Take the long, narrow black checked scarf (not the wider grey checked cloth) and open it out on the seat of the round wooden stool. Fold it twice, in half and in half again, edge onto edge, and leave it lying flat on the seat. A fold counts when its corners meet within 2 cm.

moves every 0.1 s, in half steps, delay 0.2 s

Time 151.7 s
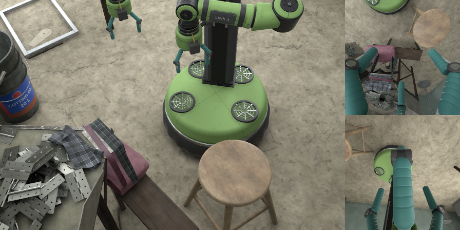C554 R439749530500600500402500522102e399674584 L499744480500600500597500478102e568695477

hold
R500498498 L495500497496504501500
R499494494 L486498491490512500493
R497488488 L469498483480526501500
R496480482 L452496472469538501494
R495476479 L440496465460550503500
R494472475 L431494461453556503494
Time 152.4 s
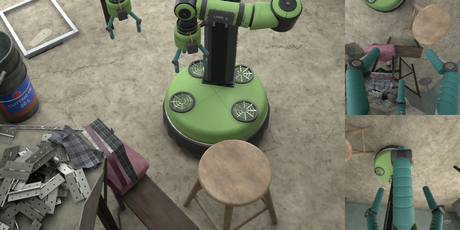C554 R439748528500600500403500522102e399676584 L496743478499600493595498469092e565693478

R494470475 L426492458451560503500
R494470473 L424492456450560504495
R494470473 L424490456450562504500
R494470473 L424490456450562504494
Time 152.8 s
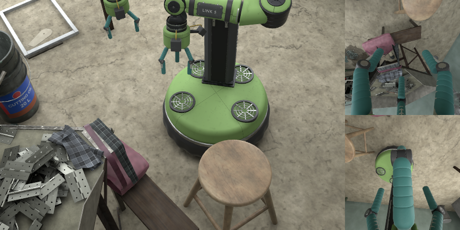C554 R438743524500600500402500522102e399683582 L484743471492594468580488442080e557689478

R494470473 L422490459450562504500e478478503
R494470473 L422490459450562504494
R495470472 L421490461450562504500
R494470475e503514468 L423490461450562504495
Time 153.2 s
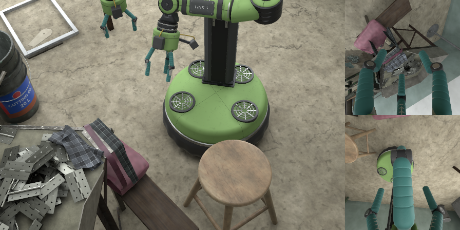C554 R437738520500600500402500522102e400690578 L471741464475582448556468423069e553685479

R494470475e499504471 L423492461450562504500
R494470473e497492470 L423490461450564504494
R496470474e499494469 L424490465451562503500
R494472475e499496471 L428490466456558504500
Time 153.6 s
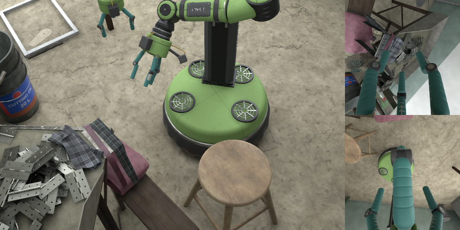C554 R436733515500600500402500522102e400691573 L458739457452564440527445421057e551685480

R495476479e500494475 L440494473462548503500
R496482484e500494482 L454496478470538503500
R497488488 L471498489480526503500
hold
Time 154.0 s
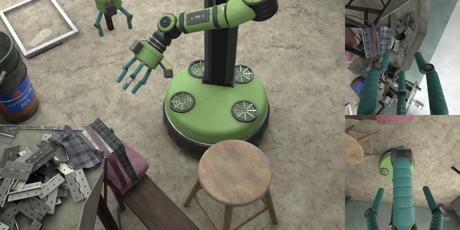C554 R435728511500600500402500522102e400690569 L446738452432548444504426433054e550686480

hold
hold
hold
R500502500 L500502500
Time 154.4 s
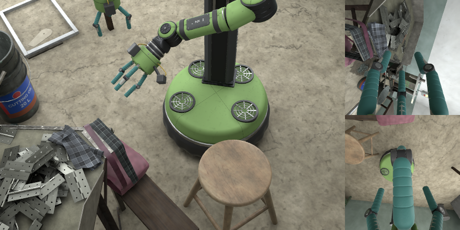C554 R435727510500600500402500522102e400690568 L443738451427544447499422437054e550686480

R500506500 L500506498
R500514500e500512502 L500514498e498510500
R500522500e500522500 L500522500e498520500
R500532500e500534500 L500532500e500530500
R500538500e500540500 L500538500e500538500
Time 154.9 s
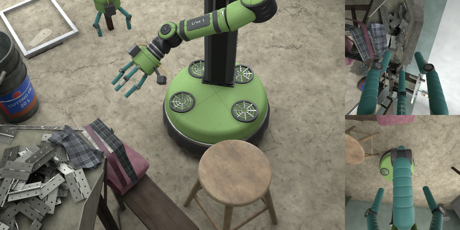C554 R435729510500600500402500522102e400692568 L443739451427544447499422437054e549688481

R500546500e500542502 L501546498e500546500
R500552500e499544504 L502554500e499552502
R500554500e499544504 L500554500e499552502
R500550500e499544502 L500550500e498548500
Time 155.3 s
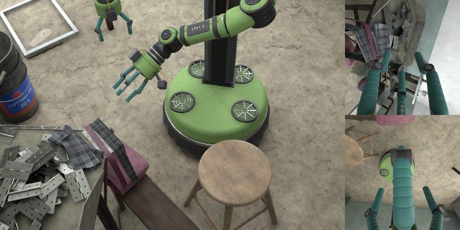C554 R435736510500600500402500522102e400699568 L443746451427544447499422437054e550695481

R500548500e500548500 L500548500e498548500
R500544500e500546500 L500544500e500544500
R500542500e500544500 L500542500e500544500
R500544500e500544500 L500544500e500544500
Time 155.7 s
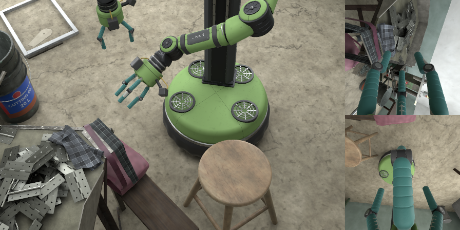C554 R435744510500600500402500522102e400707568 L443755451427544447499422437054e549704481

R500544500e500546500 L500546500e500546500
R500544500e500546500 L500546500e500546500
R500544500e500544500 L500544500e500544500
R500546500e500544500 L500544500e500544500
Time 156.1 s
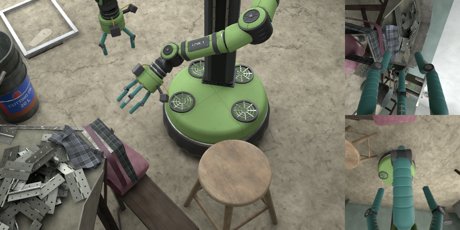C554 R435752510500600500402500522102e400714568 L443762451427544447499422437054e549711481

R500546500e500544500 L500546500e500546500
R500544500e500546500 L500544500e500544500
R500544500e500544500 L500544500e500544500
R500542500e500544500 L500542500e500542500
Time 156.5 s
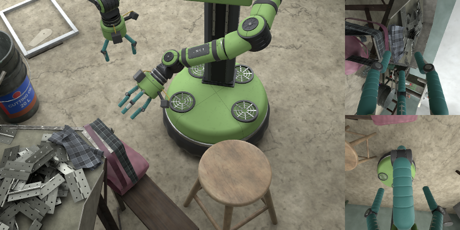C554 R435760510500600500402500522102e400722568 L443770450427544447499422437054e549719481

R500542500e500542500 L500540500e500542500
R500540500e500542500 L500540500e500540500
R500540500e500540500 L500540500e500540500
R500540500e500540500 L500540500e500540500
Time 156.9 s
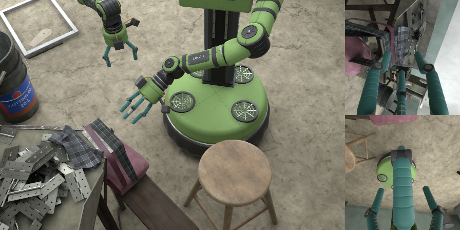C554 R434767510500600500402500522102e400729568 L443777451427544447499422437054e549726481

R500540500e500540500 L500540500e500540500
R500540500e500540500 L500540500e500540500
R500540500e500540500 L500540500e500540500
R500540500e500540500 L500540500e500540500
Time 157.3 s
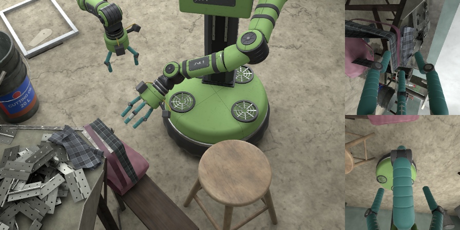C554 R435774510500600500402500522102e400736568 L443784451427544447499422437054e549733481

R500540500e500540500 L500540500e500540500
R500540500e500540500 L500540500e500540500
R500540500e500540500 L500540500e500540500
R500540500e500540500 L500540500e500540500
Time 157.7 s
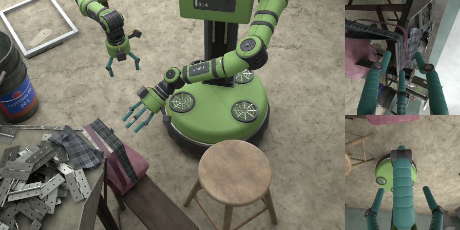C554 R434781510500600500402500522102e400743568 L443791451427544447499422437054e549740481

R500540500e500540500 L500540500e500540500
R500540500e500540500 L500540500e500540500
R500540500e500540500 L500540500e500540500
R500540500e500540500 L500540500e500540500
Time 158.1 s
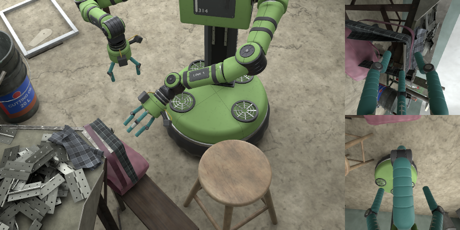C554 R434787510500600500402500522102e400750568 L443798451427544447499422437054e549747481

R500538500e500540500 L500540500e500538498
R500544500e498544500 L500544500e500544500
R500546500e500548500 L500546500e500546500
R500548500e500546500 L500548500e500548500
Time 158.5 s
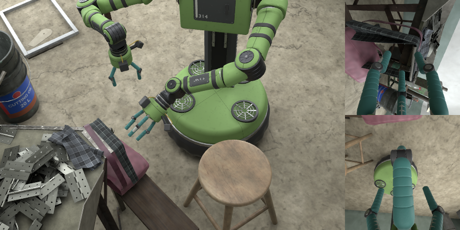C554 R435794510500600500402500522102e400757568 L443805450427544447499422437054e549754481

R500544500e500546500 L500546500e500546500
R500546500e500546500 L500548500e500546500
R500546500e500546500 L500546500e500546500
R500548500e500546500 L500546500e500546500
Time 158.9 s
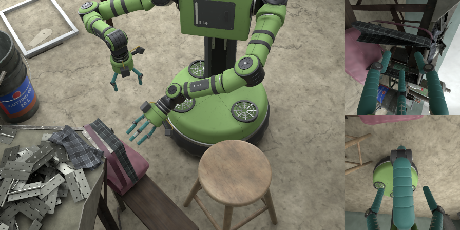C554 R435802510500600500402500522102e400765568 L443813451427544447499422437054e549762481

R500546500e500546500 L500544500e500546500
R500544500e500546500 L502546500e500546500
R500542500e500544500 L500544500e500544500
R500544500e500544500 L500544500e500544500
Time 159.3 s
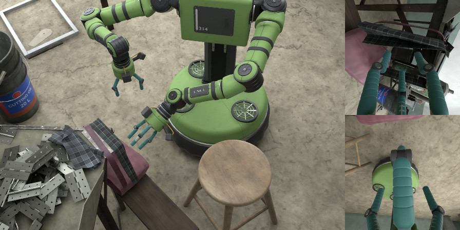C554 R434810510500600500402500522102e400772568 L443820451427544447499422437054e549770481

R500544500e500544500 L500542500e500544500
R500544500e500544500 L500542500e500542500
R500542500e500542500 L500542500e500542500
R500542500e500542500 L500542500e500542500
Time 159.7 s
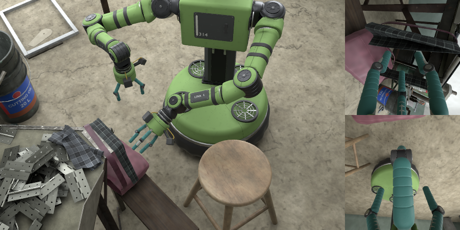C554 R434818510500600500402500522102e400780568 L443828451427544447499422437054e549777481

R500538500e500542498 L500538500e500540498
R500532500e499544496 L500534500e500536498
R500524500e499536496 L500524500e500526498
R500516500e500524498 L500516500e500518498
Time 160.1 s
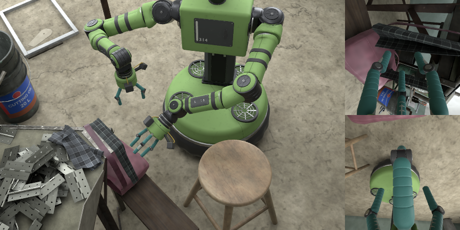C554 R434824510500600500402500522102e400787568 L443835451427544447499422437054e549784481

L500508500
hold
hold
hold
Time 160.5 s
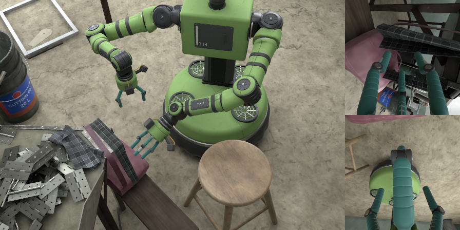C554 R434827510500600500402500522102e400790568 L443837450427544447499422437054e550786480

R500508500 L500508500
R500522500e500518500 L500522500e498520500
R500540500e500538500 L500540500e498538500
R500554500e500554500 L500554500e500554500
R500556500e500556500 L500556500e500556500
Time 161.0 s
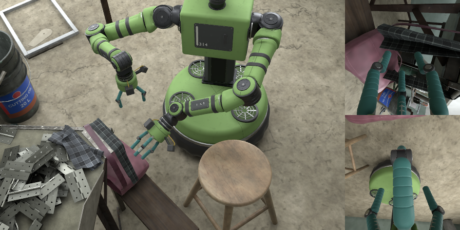C554 R435829510500600500402500522102e400793568 L443839451427544447499422437054e549789481

R502550500e500554500 L500550500e500552500
R500536500e500538498 L500536500e500536500
R500518500 Le502520500
L500504500
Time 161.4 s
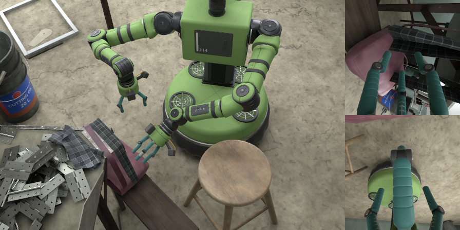C554 R435838510500600500402500522102e400802568 L443849451427544447499422437054e549798481

hold
hold
hold
L495504495
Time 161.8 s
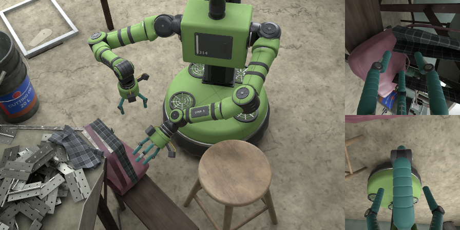C554 R434839510500600500402500522102e400802568 L443850450427544447499422437054e550798480

L487508491500500500497
L476516485
L468522479
L461528474
L458528469
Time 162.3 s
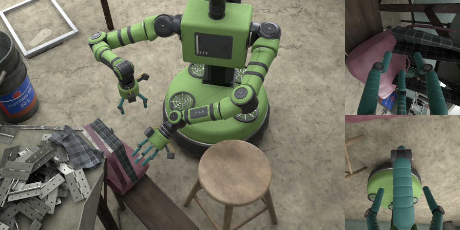C554 R435839510500600500402500522102e400802568 L441851449427544447499422437051e546800482

L460526470
L465524473500500498480
L473518482
L481510488
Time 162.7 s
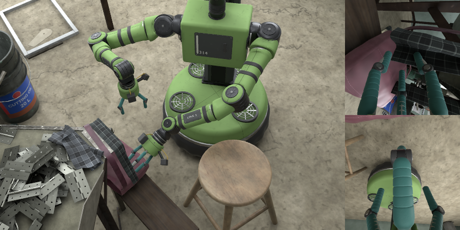C554 R434839510500600500402500522102e400802568 L434856444427544447499422437051e537804488

L490504494
hold
hold
L500500500500500500481
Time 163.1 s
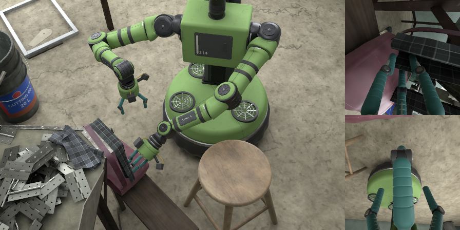C554 R435839510500600500402500522102e400802568 L431858442428544447498422437031e534805491

hold
hold
hold
L500502500500498500494
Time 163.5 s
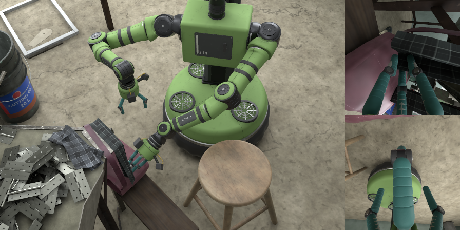C554 R435839510500600500402500522102e400802568 L431858442428544447498422437012e534805491

L500502500500498500494
hold
hold
hold
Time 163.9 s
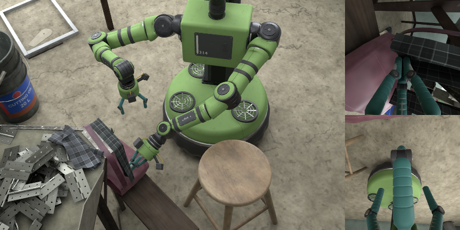C554 R434839510500600500402500522102e400802568 L431858442428544446499422437004e533806492

hold
hold
hold
hold
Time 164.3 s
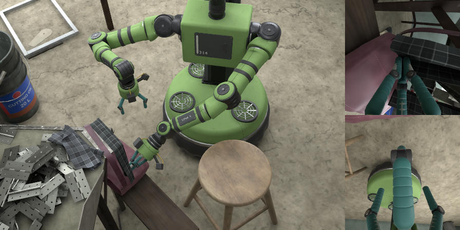C554 R434839510500600500402500522102e400802568 L431858442428544446499422437004e533806492

hold
hold
hold
hold
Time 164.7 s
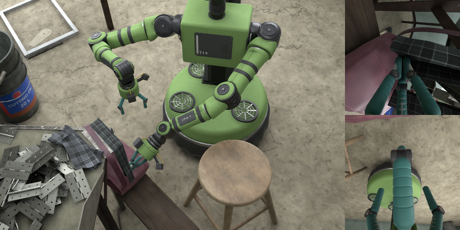C554 R435839510500600500402500522102e400802568 L431858442428544446499422437004e533806492

hold
hold
hold
hold
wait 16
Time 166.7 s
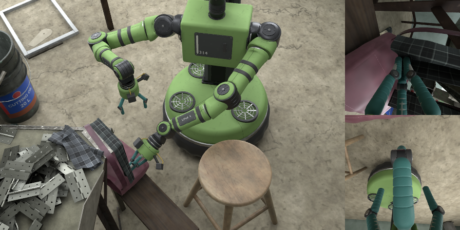C554 R435839510500600500402500522102e400802568 L431858442428544446499422437004e533806492

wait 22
L509490504496502501500
L521480509494504499500
L537462516487506497500
L549450523483508496500
L560434527478508493500e572444448
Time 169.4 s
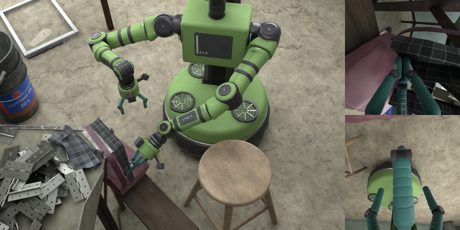C554 R435839510500600500402500522102e400802568 L433856443428543446498421439004e538804488

L568426527475508490500e573428454
L573416522474504484500e563406462
L576408517472500478500
L577402511471494472500
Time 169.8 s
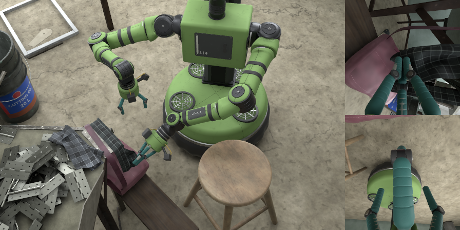C554 R434839510500600500402500522102e400802568 L443845447427539444492414450004e550793479

L576398507469490466500
L577396502469488464500e521372511
L577394502469488464500e520372522
L576392500469488464500e521376530
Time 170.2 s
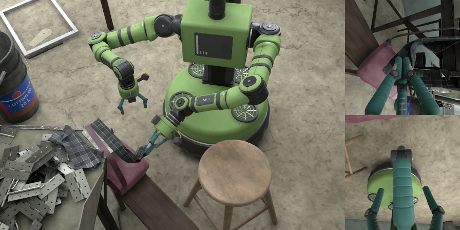C554 R435839510500600500402500522102e400802568 L456828449435540435479409465004e556773478

L577392502471488464500e523382538
L574392501473488463500e525388543
L574390499475488463500e527392551
L569388496477488462500
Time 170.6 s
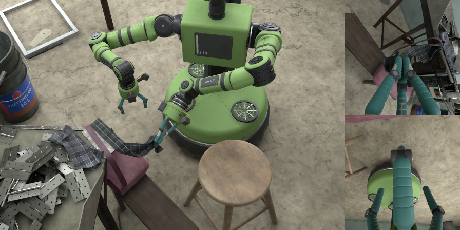C554 R435839510500600500402500522102e400802568 L469810450448539425462410479004e560753484

L567386496481488461500
L565384495484488461500
L562384493486488460500
L562384493487488462500
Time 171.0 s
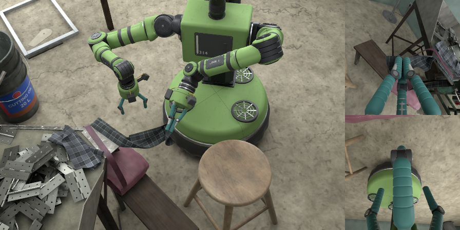C554 R434840510500600500402500522102e400802568 L481791449461539416444418488004e566737493

L562384493487488462500e531440562
L562384493487490462500e531446560
L560386494487490462500
L558390494487490464500
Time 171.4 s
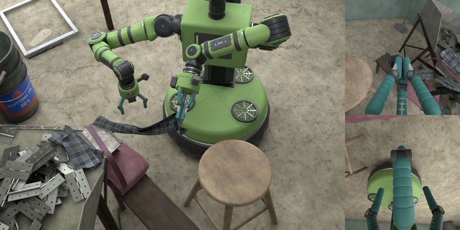C554 R435840510500600500402500522102e400802568 L491772448476539411428432490004e572726503

L552400496488490468500
L544418496490492474500
L532438496493494479500
L520464497
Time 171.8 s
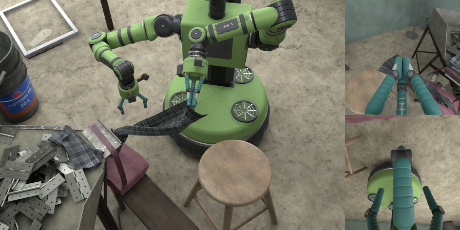C554 R435839510500600500402500522102e400802568 L501753447489536407416447490004e576721510

hold
L502496500
hold
hold
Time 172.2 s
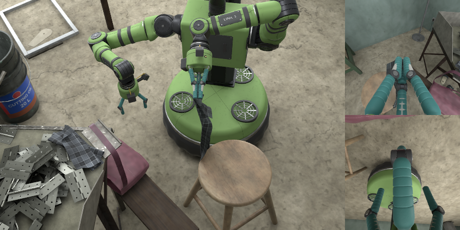C554 R435839510500600500402500522102e400802568 L504747447493535407413453489004e577720512

hold
hold
hold
hold
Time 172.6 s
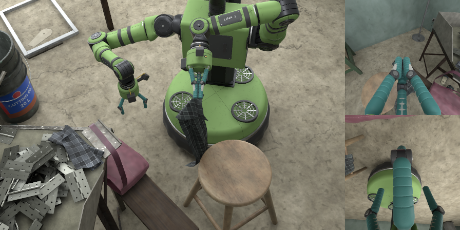C554 R435839510500600500402500522102e400802568 L504747447493535406413453489004e577720512

hold
hold
hold
hold
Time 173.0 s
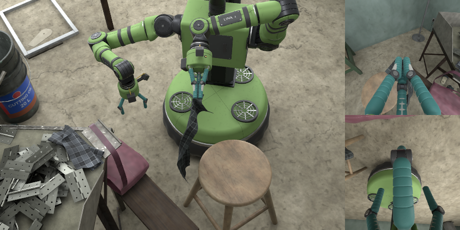C554 R434839510500600500402500522102e400802568 L504747447493535406413453489004e577720512

hold
hold
hold
hold
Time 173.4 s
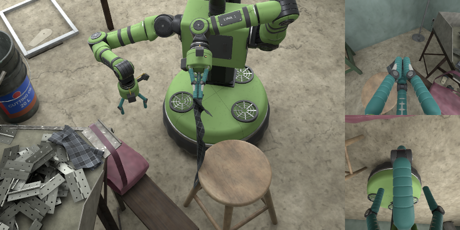C554 R434839510500600500402500522102e400802568 L504747447493535406413453489004e577720512

hold
hold
hold
hold
